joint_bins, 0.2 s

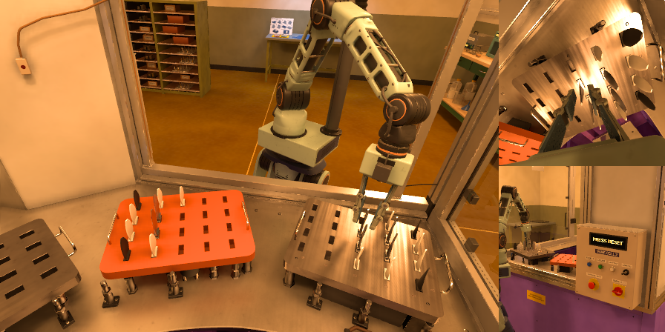R joints -50 28 9 94 -12 54 60, 344 432 154, 12 0 -99, -8 100 -1, 30. Torso joints 421. Base. Camera 946 520 637, -66 -52 -54, -63 77 3

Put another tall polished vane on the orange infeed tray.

128 128 128 128 128 128 128 0 128 128 128 128
